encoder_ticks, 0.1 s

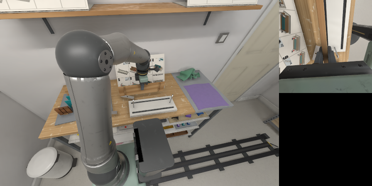R joints 107 16 -14 106 5 59 -123, -183 -405 1042, 1 0 -100, 0 100 0, 12. Torso joints 516. Base. Head -100 48. Camera -81 72 1526, -12 -66 -74, -98 17 0
3266,2227,1890,3259,2101,2715,649,12,516,0,0,2048,910,2594

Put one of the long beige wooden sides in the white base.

3304,2257,1874,3230,2109,2714,598,0,516,0,0,2048,911,2594
